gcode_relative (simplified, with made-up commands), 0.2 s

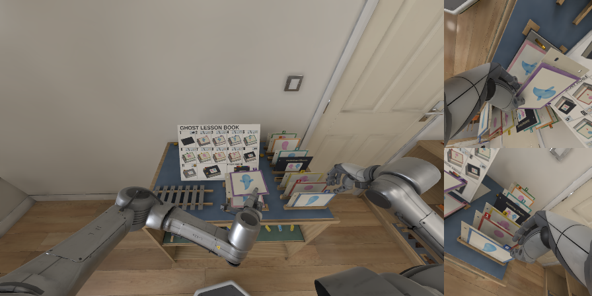R 373 -518 976, 0 1 -100, 98 -19 0, 18, tips 16 34 134, 25 67 136, 7 68 136, -11 69 131. L 448 -234 911, 80 -59 0, 6 9 99, 0, tips 17 -42 134, 28 -57 135, 8 -59 135, -11 -47 60. Base. Head -12 41. Camera 135 -21 1476, 73 -15 -66, -20 -98 0

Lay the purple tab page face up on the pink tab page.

T1 G91 G1 X0.0 Y0.0 Z0.0 A0.0 B0.0 C0.0 S17.9
T2 G91 G1 X0.2 Y-0.2 Z-4.5 A-0.9 B0.8 C-0.5 S0.0
T2 M100 (thumb) 1.0 0.0 0.0
